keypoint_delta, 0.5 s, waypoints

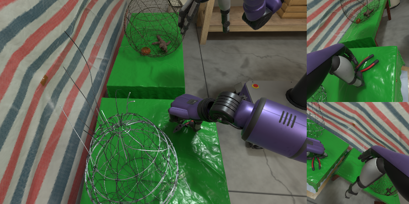R 223 410 785, 0 100 0, -100 0 7, 168, tips 26 -18 216, 37 182 218, 7 183 219, -22 184 213, -49 181 180. L 131 745 486, -3 100 3, 65 5 -76, 22, tips 29 -49 196, 29 -117 198, 11 -76 121, -17 -72 107, -37 -70 98. Camera 762, -4 77 64, 100 5 0

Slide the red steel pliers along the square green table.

R500500500500501500500500500 L502465500532502461468498538t498538521i497465521m500500508r500501507l501501505
